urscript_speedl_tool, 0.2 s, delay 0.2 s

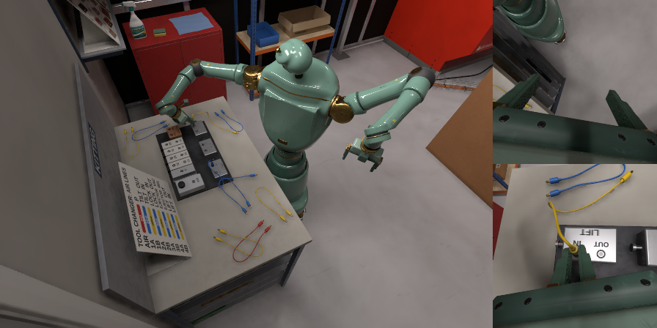R -312 1077 1113, 47 80 37, 63 -1 -78, 12. L 476 902 681, 5 99 13, 86 3 -51, 110. Base. Camera 2020, 0 80 60, 100 0 0

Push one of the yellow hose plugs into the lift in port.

speedl(in_tool([-0.002, -0.006, -0.005, 0.00, 0.00, 0.00]), a=5) # right
rq_move(255) # right
speedl(in_tool([0.000, 0.000, 0.000, 0.00, 0.00, 0.00]), a=5) # left
rq_move(0) # left
set_base([0.000, 0.000, 0.00])
